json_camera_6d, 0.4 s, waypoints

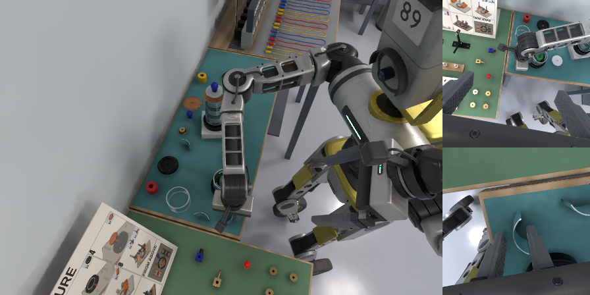R 34 211 857, 1 54 84, -98 -16 11, 28. L 184 72 478, -55 27 79, 35 -79 51, 110. Base. Camera 867, -1 -54 -84
{"right": {"position": [0.034, 0.211, 0.857], "rotation": [-0.193, 0.827, -0.528, -0.981, -0.160, 0.109], "gripper": 0.028}, "left": {"position": [0.184, 0.072, 0.478], "rotation": [-0.759, -0.553, -0.344, 0.346, -0.790, 0.507], "gripper": 0.110}, "base": [0.000, 0.000, 0.000]}

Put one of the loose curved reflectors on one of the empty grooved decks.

{"right": {"position": [0.034, 0.214, 0.862], "rotation": [-0.193, 0.826, -0.529, -0.981, -0.160, 0.108], "gripper": 0.028}, "left": {"position": [0.184, 0.072, 0.478], "rotation": [-0.760, -0.552, -0.344, 0.344, -0.790, 0.508], "gripper": 0.110}, "base": [0.000, 0.000, 0.000]}
